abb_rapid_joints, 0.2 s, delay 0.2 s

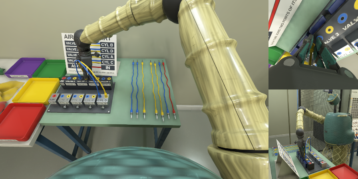R joints 115 -7 56 80 134 55 131, 705 305 923, -7 16 -99, -91 -42 0, 12. Torso joints 608. Camera 129 2 1453, 65 1 -76, 2 -100 0
MoveAbsJ [115.3,-6.9,55.9,79.8,134.0,55.5,130.5], vmax, fine, tool0;
g_MoveTo 12.4;
Set_torso [608.1];

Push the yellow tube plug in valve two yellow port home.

MoveAbsJ [115.4,-6.9,56.0,79.9,134.0,55.6,130.6], vmax, fine, tool0;
g_MoveTo 26.6;
Set_torso [608.9];
